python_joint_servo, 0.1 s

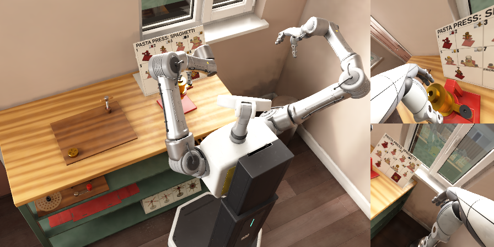R joints 42 147 -50 101 -31 55 155, 384 -544 348, 0 0 -100, 100 0 0, 104, tips 9 -10 133, 25 112 135, 7 113 135, -11 113 131. L joints 139 27 -110 109 111 -81 142, 557 -28 207, 0 0 -100, -64 -77 0, 80, tips 11 -3 134, 25 -99 136, 7 -99 136, -11 -43 71. Torso joints 579. Base. Camera -575 711 1554, 51 -36 -78, -51 -86 6
right.servo_j([0.725, 2.565, -0.878, 1.769, -0.542, 0.962, 2.701])
right.gripper.move(0.104)
right.move_thumb(0.009, -0.010, 0.133)
right.move_index(0.025, 0.112, 0.135)
right.move_middle(0.007, 0.113, 0.135)
right.move_ring(-0.011, 0.113, 0.131)
left.servo_j([2.424, 0.479, -1.915, 1.895, 1.933, -1.414, 2.473])
left.gripper.move(0.080)
left.move_thumb(0.011, -0.003, 0.134)
left.move_index(0.025, -0.099, 0.136)
left.move_middle(0.007, -0.099, 0.136)
left.move_ring(-0.011, -0.043, 0.071)
torso.move(0.579)
base.move(0.000, 0.000, 0.000)

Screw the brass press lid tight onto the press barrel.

right.servo_j([0.725, 2.564, -0.878, 1.768, -0.541, 0.962, 2.701])
left.servo_j([2.424, 0.477, -1.916, 1.894, 1.931, -1.415, 2.472])
left.gripper.move(0.079)
left.move_thumb(0.011, -0.005, 0.134)
left.move_index(0.025, -0.098, 0.136)
left.move_middle(0.007, -0.097, 0.136)
